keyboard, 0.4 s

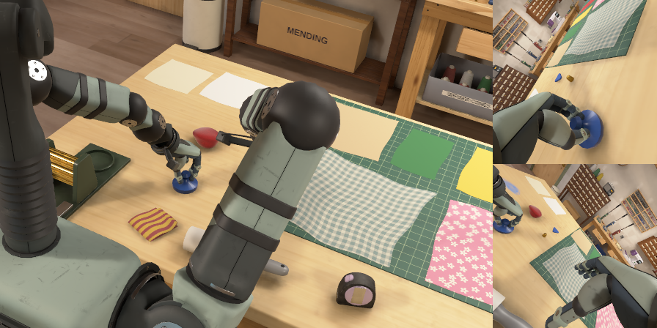R 124 760 943, 0 100 0, 44 0 90, 81, tips 13 -10 103, 18 89 104, 3 90 105, -11 90 102. L -53 939 1145, 0 100 0, -74 0 -67, 14, tips 12 -23 104, 20 -49 105, 5 -50 105, -8 -36 47. Camera 967, 6 61 79, 100 -9 0

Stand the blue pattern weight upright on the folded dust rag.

L> a2 r22 s6 x14
